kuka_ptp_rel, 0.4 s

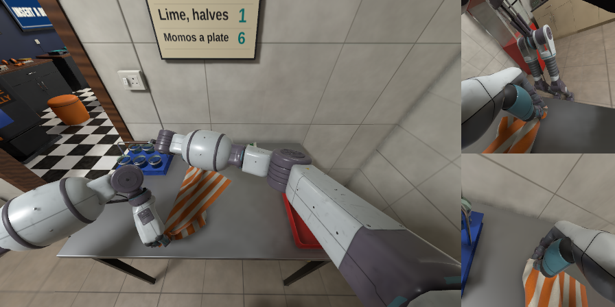R joints 83 0 -83 76 29 -99 102, 739 201 909, 1 0 -100, 86 -51 0, 0, tips 20 47 152, 31 64 155, 6 63 152. L joints 42 65 -45 127 99 -89 -89, 358 253 905, 0 0 -100, 77 64 0, 0, tips 19 -46 154, 30 -62 155, 5 -60 154. Torso joints 522. Base. Head 0 43. Camera 167 0 1502, 73 0 -68, 0 -100 0

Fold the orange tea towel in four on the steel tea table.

R: PTP_REL {A1 0.26, A2 0.05, A3 0.32, A4 0.34, A5 0.15, A6 -0.47, A7 -0.18}
R: GRIP(32.1)
R: SET_thumb({thumb_x -0.9, thumb_y -17.5, thumb_z 3.1})
R: SET_index({index_x 0.2, index_y 14.5, index_z -0.2})
R: SET_middle({middle_x -0.1, middle_y 11.5, middle_z 0.6})
